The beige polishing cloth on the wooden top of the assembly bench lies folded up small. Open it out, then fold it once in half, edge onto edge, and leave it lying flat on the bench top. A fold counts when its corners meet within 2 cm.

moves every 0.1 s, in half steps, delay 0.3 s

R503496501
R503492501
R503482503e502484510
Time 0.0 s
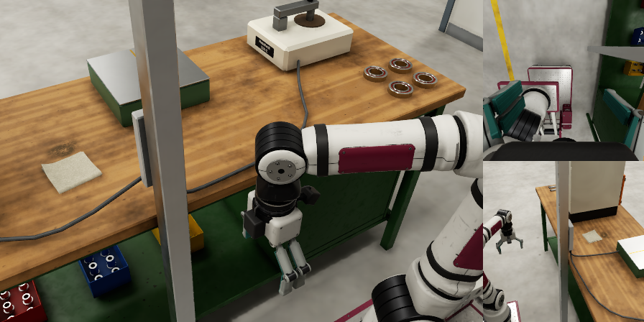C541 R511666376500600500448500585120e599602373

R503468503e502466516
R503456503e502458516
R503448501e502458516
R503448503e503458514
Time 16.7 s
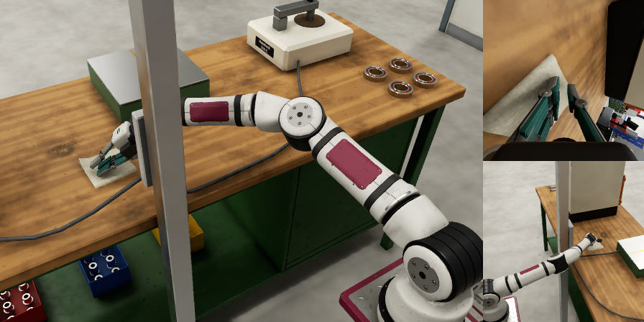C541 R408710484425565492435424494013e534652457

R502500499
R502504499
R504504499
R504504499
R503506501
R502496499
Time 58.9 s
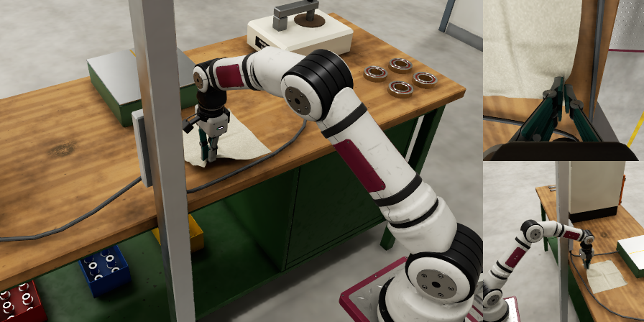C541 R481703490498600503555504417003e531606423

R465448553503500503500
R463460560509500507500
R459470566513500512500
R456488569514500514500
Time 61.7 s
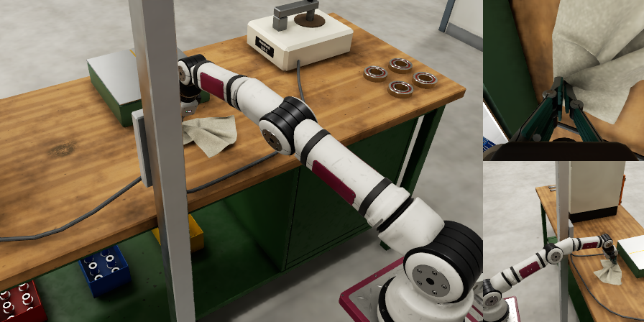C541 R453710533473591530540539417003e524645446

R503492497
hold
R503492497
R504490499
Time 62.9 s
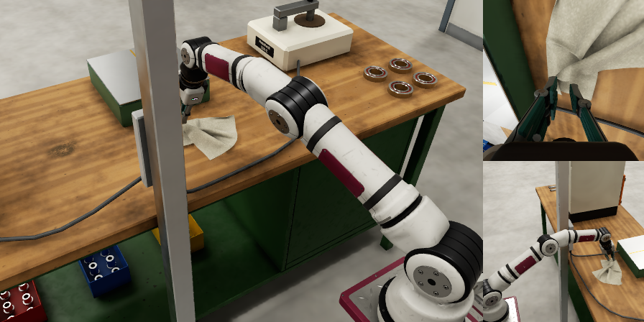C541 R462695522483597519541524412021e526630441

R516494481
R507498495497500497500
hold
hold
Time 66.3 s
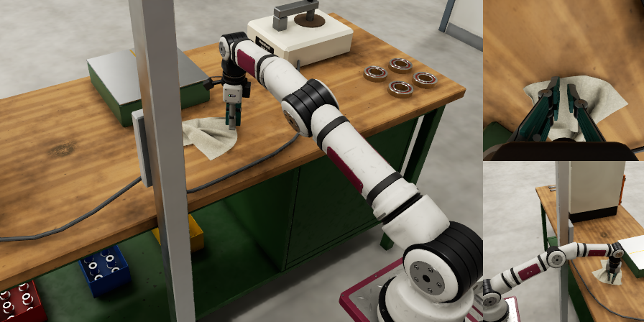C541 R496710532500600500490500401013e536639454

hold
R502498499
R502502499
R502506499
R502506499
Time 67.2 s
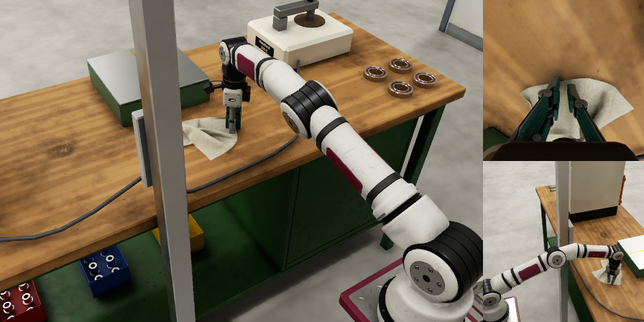C541 R496711532500600500490500401013e535640454

R502496499
hold
hold
hold
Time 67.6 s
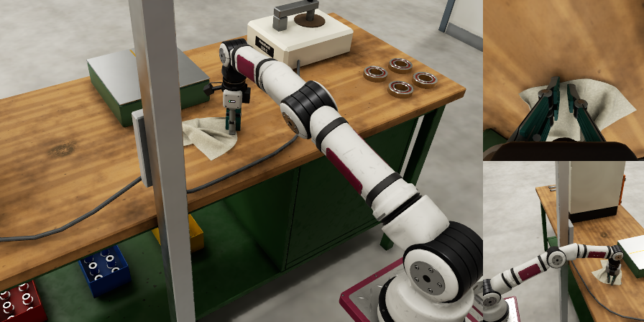C541 R496712532500600500490500401013e535640454

hold
hold
R502498499
R502500499500502500500
hold
R501500497500500500500
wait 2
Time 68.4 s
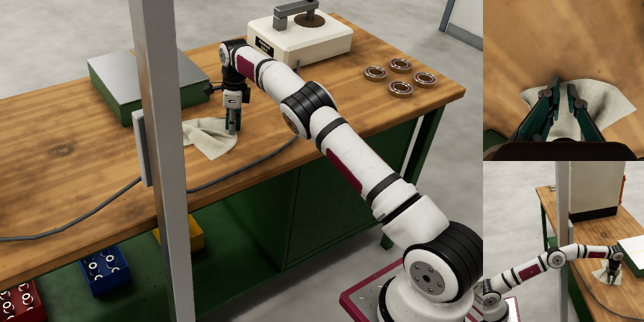C541 R496712532500600500489500401013e535641454

R514502507500490500500
R524502518500482500500
R532502522500480500500
R531502520500478500500
R531502518500478500500
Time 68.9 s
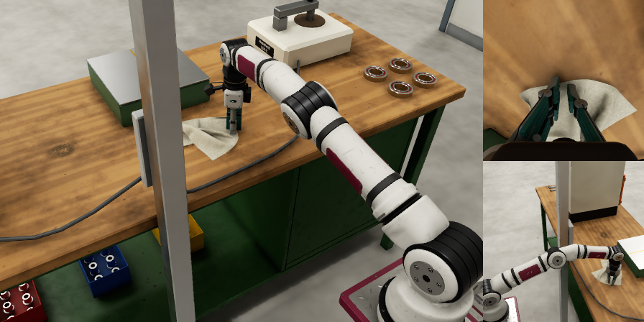C541 R499712535500600500498500400013e537641455

R530502516500480500500
R521502509500488500500
hold
hold
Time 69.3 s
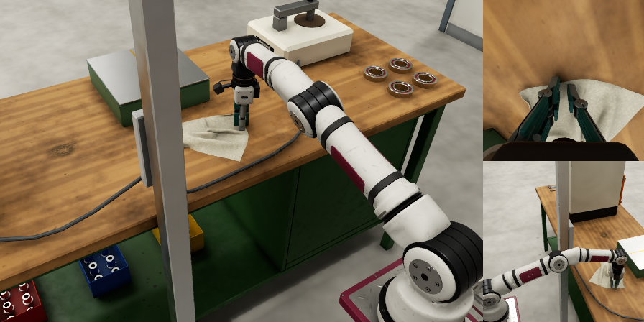C541 R504712538500600500511500401013e540643458

R499462492500498500508
R495426481
R479426459500494500500
R467450433497492499500
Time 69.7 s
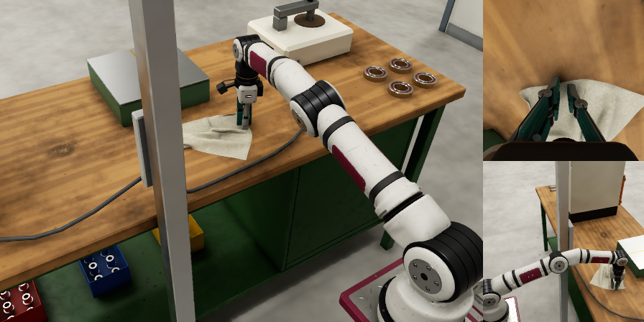C541 R505707538500600500514500401018e541641458

R460464419500490500500
R459470417500490500500
R459472417500490500500
R457472418500490500500
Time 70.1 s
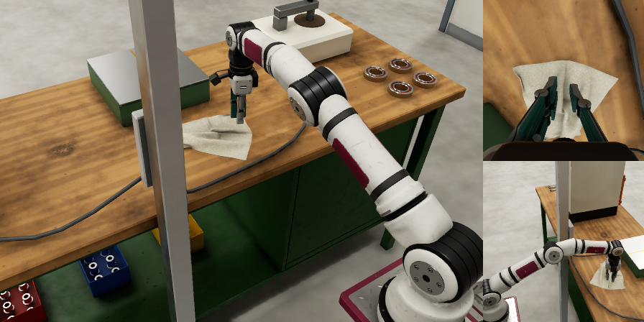C541 R497697523500600500520500402020e536625447

R457472418499490498500
R460476421497490499500
R476484451498494501500
R496492484500498500500
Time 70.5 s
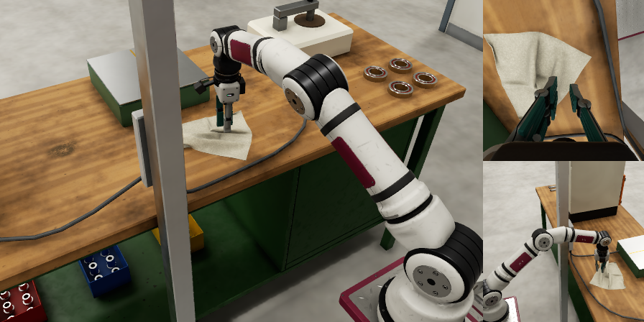C541 R489692508500600500526500404020e532613433

hold
hold
R534512499501488502500
R565528500503474503500
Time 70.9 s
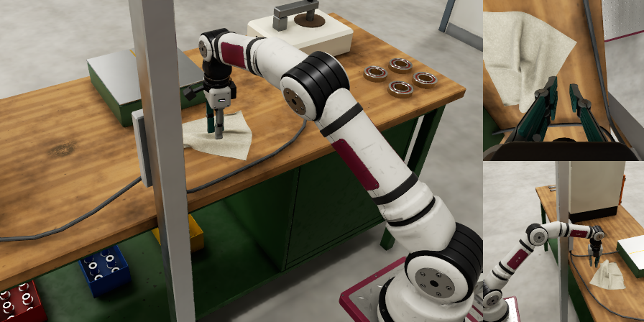C541 R485691501500600500529500404020e531610429

R576532502503472503500
R569532501503474501500
R558534499503478501500
R540534497503484501500
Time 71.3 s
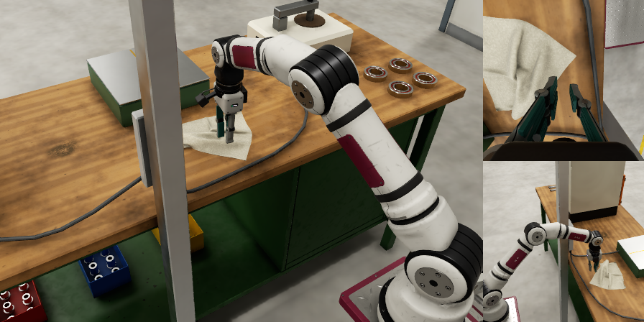C541 R496696502499600501543502410020e536605428

R523536499
R508532499500498500500
R502518499
R502502499
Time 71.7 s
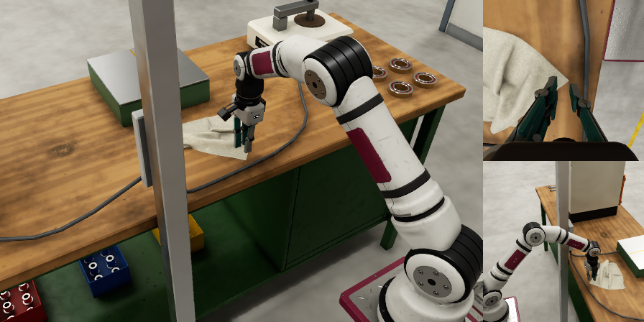C541 R505705502498600503554503416020e540603429

R502496499
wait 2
R500498500
R498500501
R497502499
R497502499
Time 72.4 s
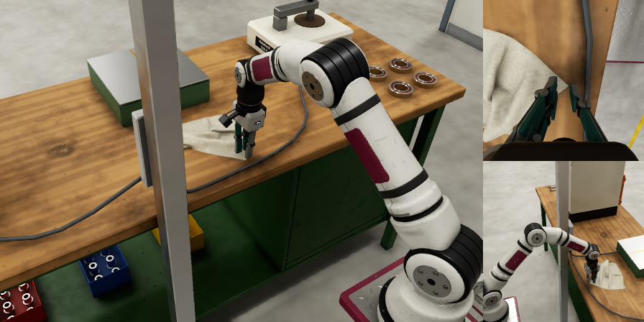C541 R505708502498600502554503416020e539604430

R500504500
R502506499
R502506499
R502506499
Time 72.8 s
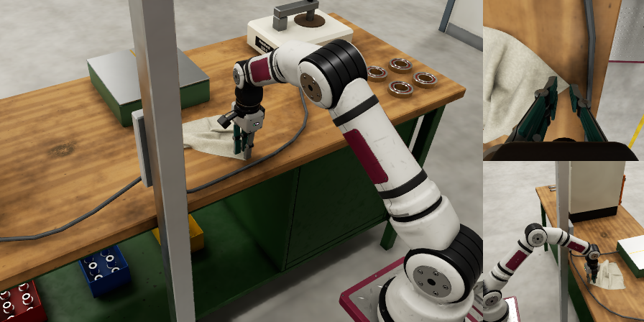C541 R504710502498600502554503416020e538605431

R502506499
R502508499
R502508499
R502496499
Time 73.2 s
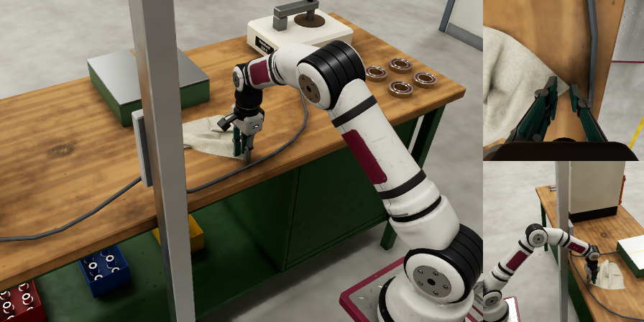C541 R504711502498600502554503416020e538606431

hold
hold
hold
hold
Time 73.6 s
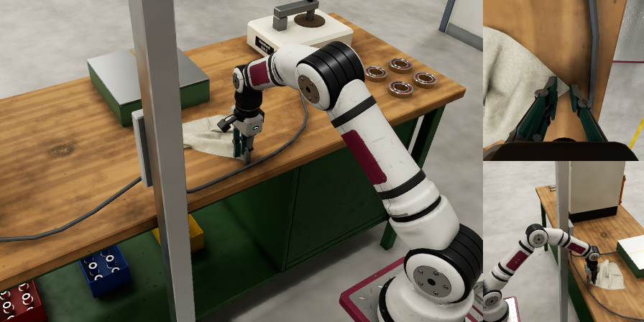C541 R504712502498600502554503416020e538606431

hold
R502500499
hold
R504500499
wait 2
R502500499502500499490
R501500502502500499490
R501500502500500500490
R499500503500500500495
R499500503500500500495
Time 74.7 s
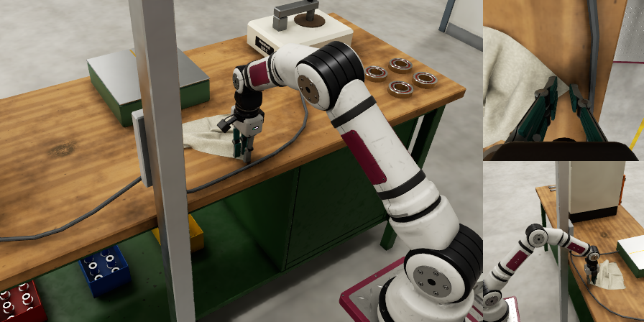C541 R504712502498600503554503416010e537606431

R501494502
R503476501
R503458501
R501450508
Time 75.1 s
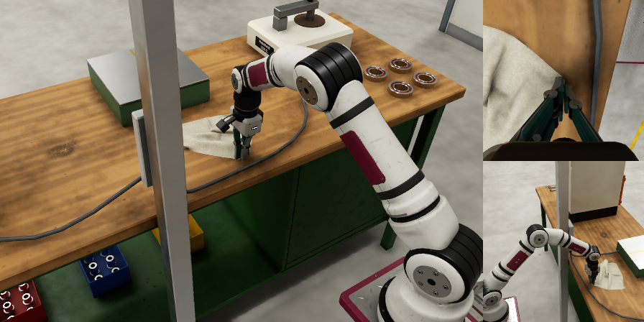C541 R504712503498600503554503416000e537607432

R497456514
R498472512
hold
hold
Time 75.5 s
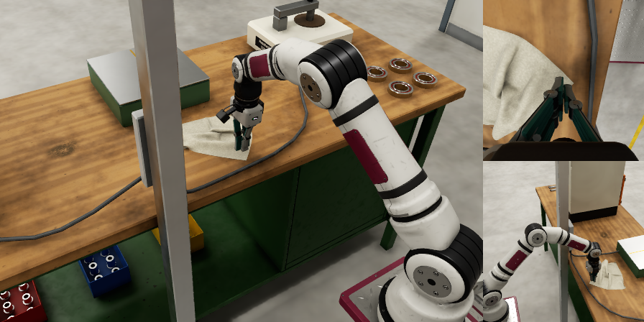C541 R503703505498600503554503416000e539605431

hold
R505512490498498501520
R506528483
R505530485
R503524492500500500500
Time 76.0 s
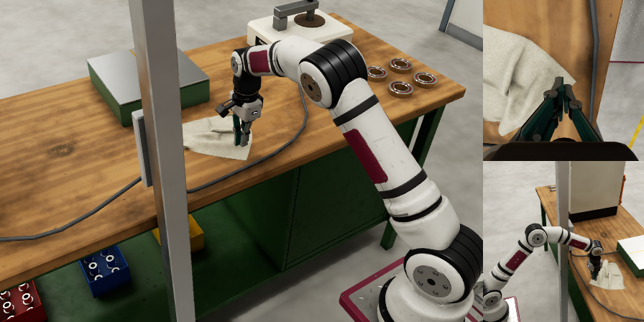C541 R503703505498600503554503416001e539605431

R503512497
hold
hold
hold
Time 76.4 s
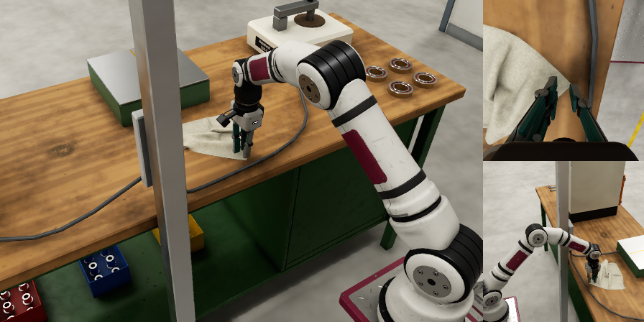C541 R504710503498600502554502416020e538606431

R502500499
R502504499499502498500
R502506499
R502506499
R502506499
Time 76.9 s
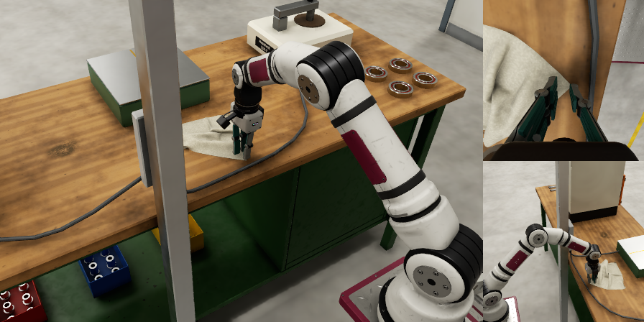C541 R504710503499600502554502416021e537607431

R502506499
R502506499
R502496499
hold
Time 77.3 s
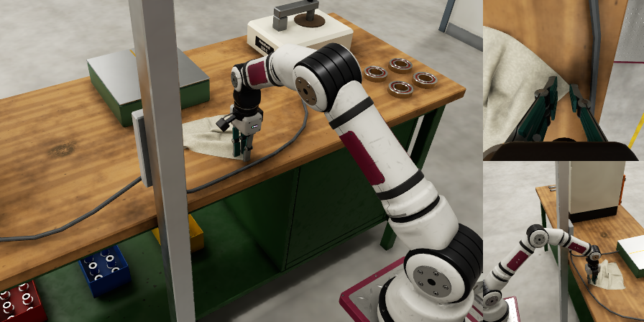C541 R504712503499600502554502416020e537607432

hold
hold
hold
hold
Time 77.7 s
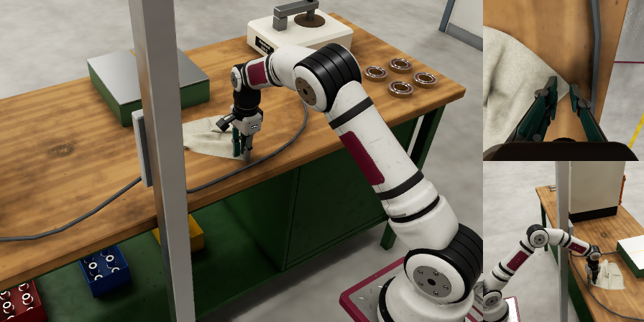C541 R504712503499600502554502416020e537607432

R502500499
R502502499
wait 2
R502502499500500500490
R500502500500500500490
R501502502500500500491
R501500502500500500495
R501500502500500500495
R501494502
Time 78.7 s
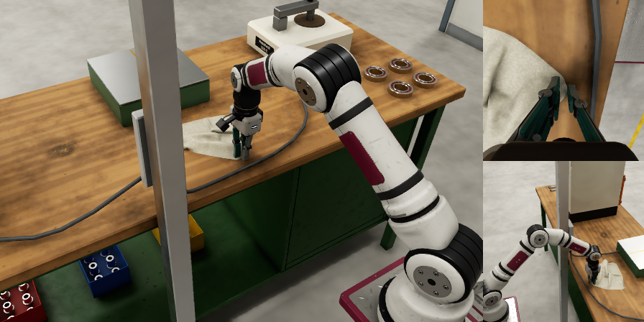C541 R504712503499600501554502416009e536608432

R501478502
R503460503
R501452508
R497456514
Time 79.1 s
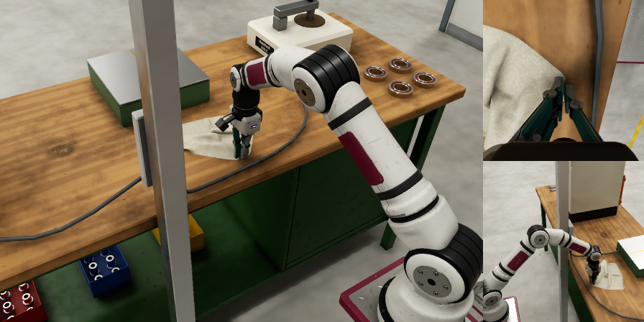C541 R503712504500600501554501416002e537608432

R498472512
hold
hold
hold
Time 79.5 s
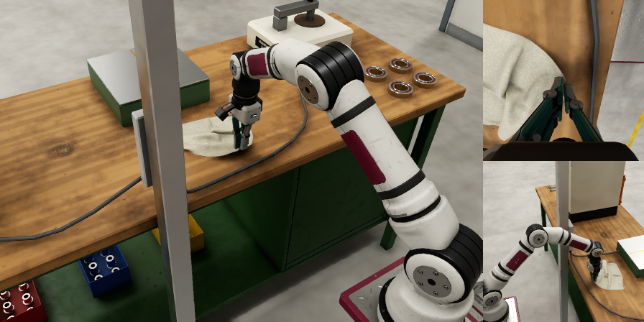C541 R503703506500600501554501416002e538606432

R495472521502518506500
R490448545506538510500
R487448559506544510500
R482462563506544510500
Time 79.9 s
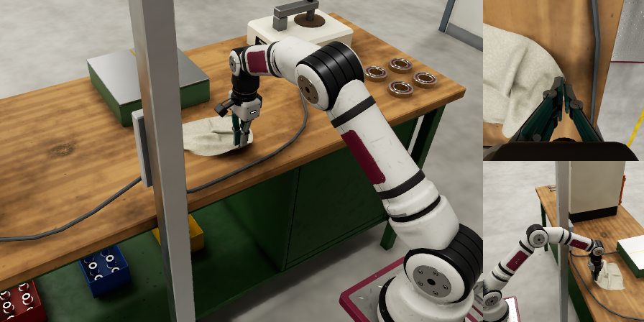C541 R502701508498600502549503413002e538607432

R480476570506544510500
R484484573506542510500
R497496574506540510500
R510504575506540510500
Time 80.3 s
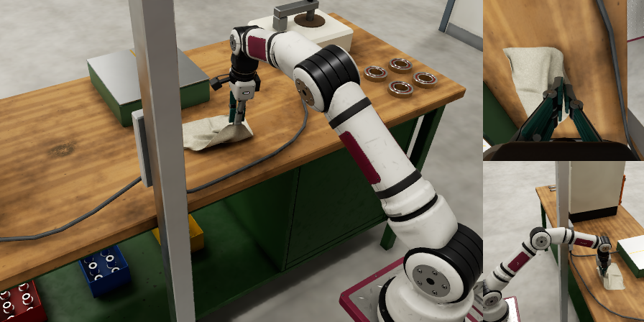C541 R498692522492599509517510402002e537613438

R517514575506540510500
R515522571506540510500
R514532568507542512500
R515538559506542510500
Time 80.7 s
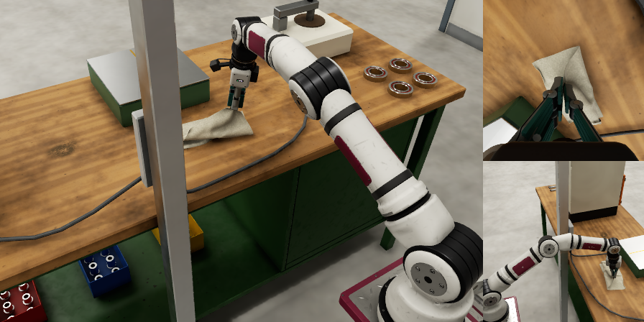C541 R498694539489598516485514402002e538625448

R509524533505526507500
R502506510
R503496501
hold
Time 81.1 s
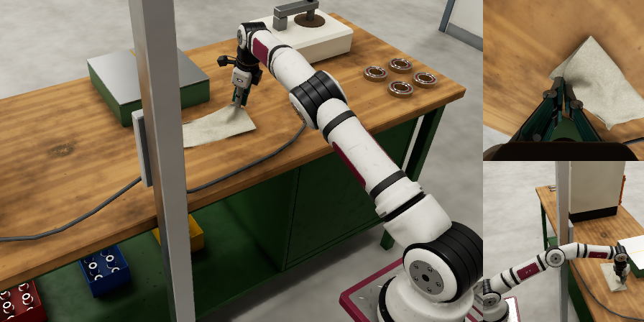C541 R500701551488597522458516411002e539635455

hold
hold
hold
hold
hold
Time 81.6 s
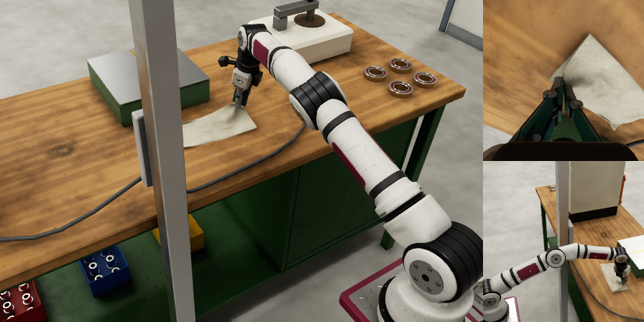C541 R501701551488597523458516411002e539635455

R501512514502498499500
R501530530501494497500
R502542527
R502540516
R500522506
hold
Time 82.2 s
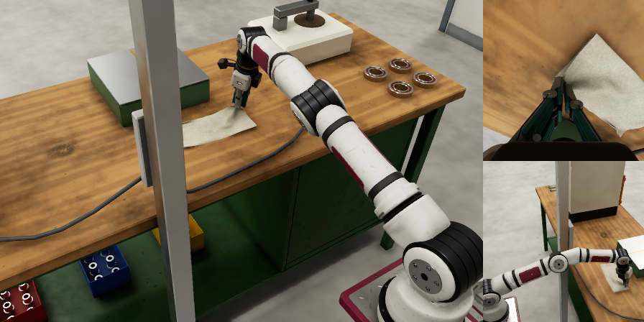C541 R501707555489597523461517410002e542646460

hold
hold
R502494499502500499518
hold
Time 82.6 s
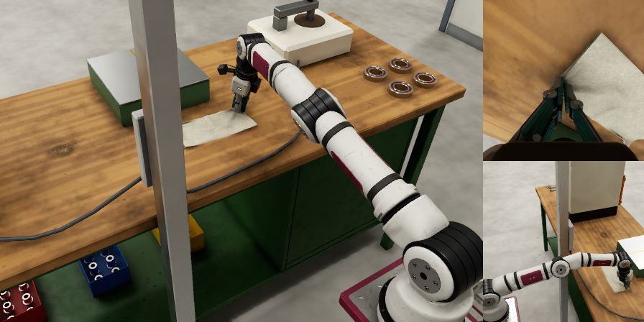C541 R500711556488597523461517410002e543649462

R501492497
R503494497
R503490497
R504484494
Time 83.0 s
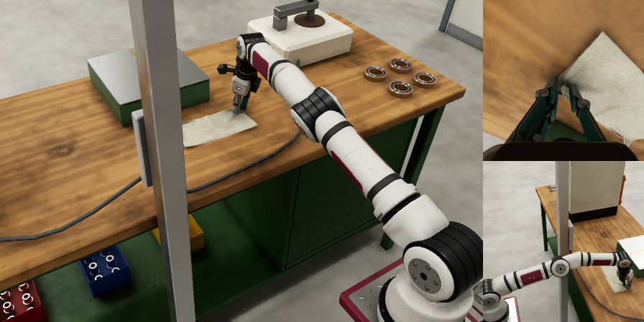C541 R500710556489596524461518410020e542648461

R504454488
R502428478498502501500
R491434467494516502500
R477454458491530506500
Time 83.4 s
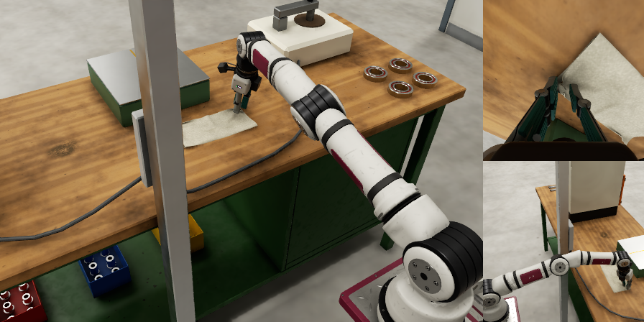C541 R501703555489596524461517410020e542644459

R466470453490538506500
R459474452487542505500
R456480449485542506500
R461482451488540507500
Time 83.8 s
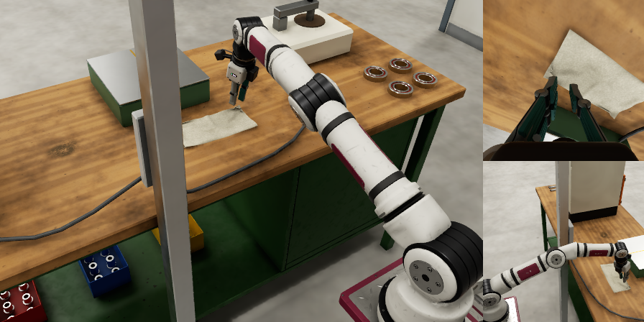C541 R496695547489597521443511418020e538635454

R477486470493524503500
R494492490498508501500
hold
hold
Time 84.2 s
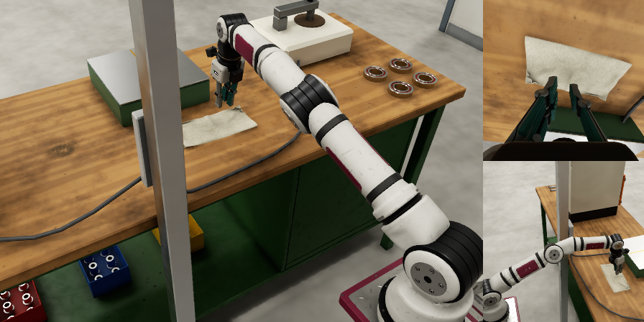C541 R488692538491598515423503436020e534635450

R503500497500462496493
R503504492503424490500
R503506490503412490500
R500506489503412490500
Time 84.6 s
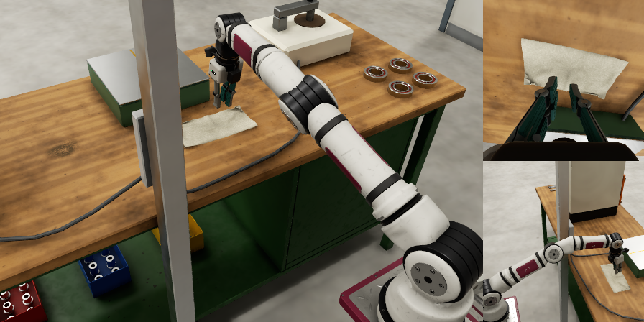C541 R488692537491599514437505422013e534635450

R503508490505412490500
R503506490505412490500
R503504490502412488500
R505506490502412488500
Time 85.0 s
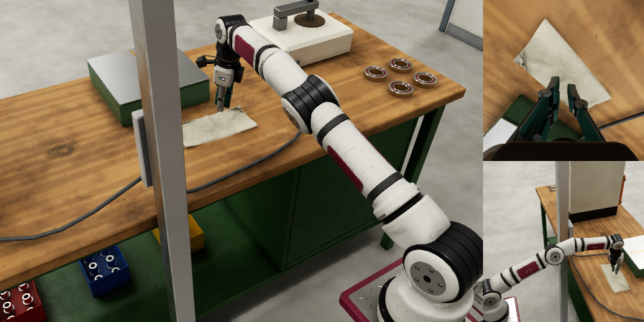C541 R488695535490599510491509401013e535635452

R503508490505414490500
R503506492505412490500
R503508492503412490500
R502508493503412490500
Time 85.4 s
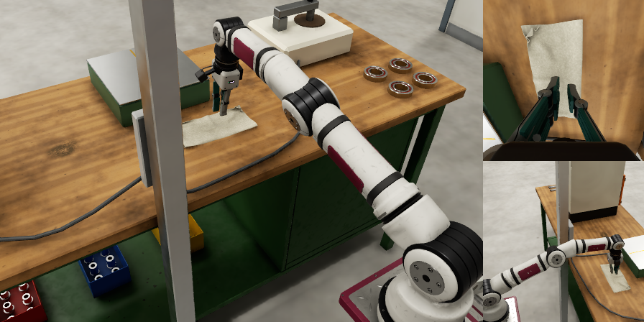C541 R488697533494600506562509422013e536638453

R502506493503412490500
R502506493503412490500
R502506495503410490500
R500506494503412490500
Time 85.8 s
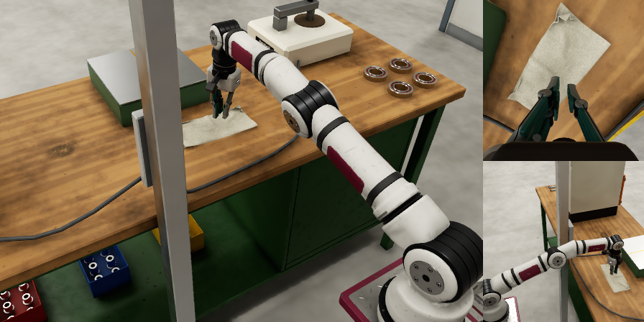C541 R488699532497600505595504470013e536641454

R500506496503414492500
R500504494503412492500
R500504496503412490500
R500506496503414490500
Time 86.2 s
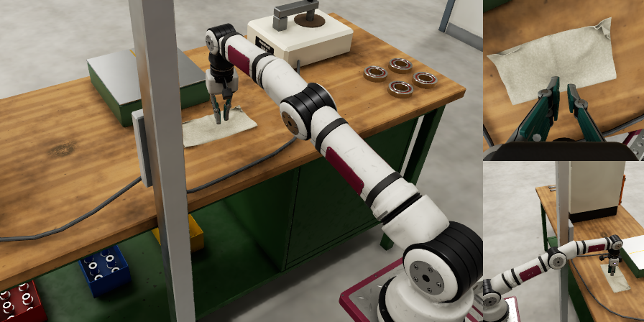C541 R488701531501600506589496545013e535641454

R501508497503412490500
R501508497502418493500
R501522497500450496500
R501532497501482497500
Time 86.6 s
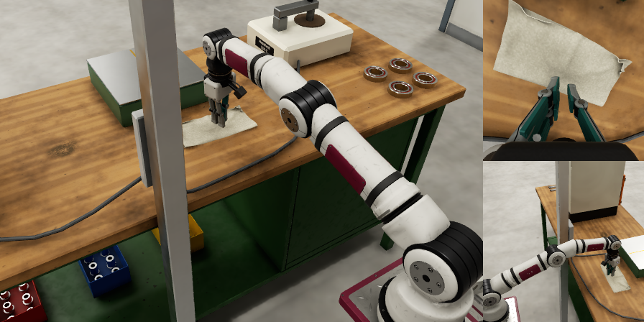C541 R487703531503600509548491587013e534638452

R500524496
hold
hold
hold
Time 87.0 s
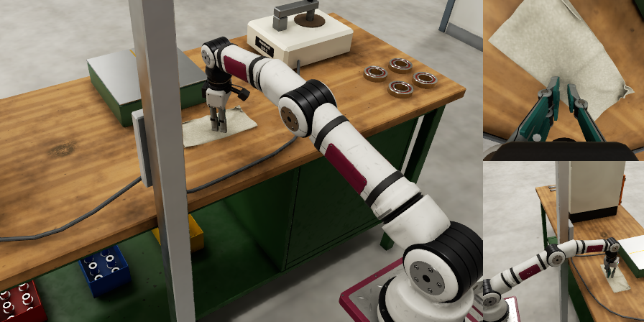C541 R487709530503599510527490596013e534638452

hold
R502500499
R503506501
R503508501
R502506499
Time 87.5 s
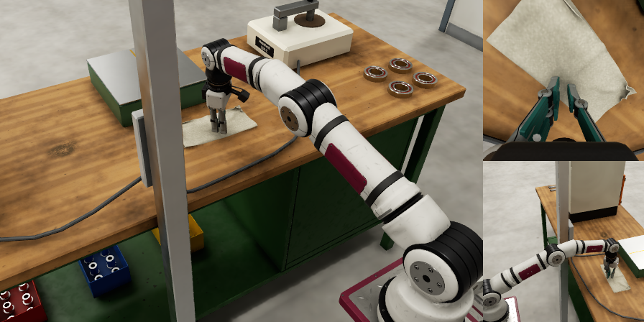C541 R487710530503599510528490596013e534638452

R502504499
R502506499
R502506499501500502500
R502496499500500500500
